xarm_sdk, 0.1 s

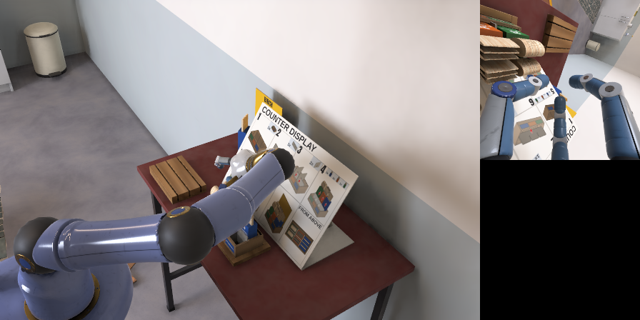R 560 -4 1017, 14 79 -59, 34 52 78, 32, tips 0 -26 146, 20 12 146, -20 11 146. Base. Camera -109 -731 1812, 55 57 -61, 72 -69 1
arm.set_servo_cartesian([559.9, -4.4, 1017.4, 127.2, -11.4, 161.2])
arm.set_gripper_position(191)
arm.move_thumb(0.0, -25.8, 146.3)
arm.move_index(20.0, 11.6, 146.3)
arm.move_middle(-19.9, 11.5, 146.0)
base.move(0.0, 0.0, 0.0)

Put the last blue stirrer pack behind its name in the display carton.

arm.set_servo_cartesian([594.2, 35.3, 1024.7, 131.3, -18.5, 147.6])
arm.set_gripper_position(115)
arm.move_thumb(0.0, -23.8, 145.3)
arm.move_index(18.0, 10.6, 145.3)
arm.move_middle(-17.9, 10.5, 145.0)
base.move(0.0, -0.1, 0.0)
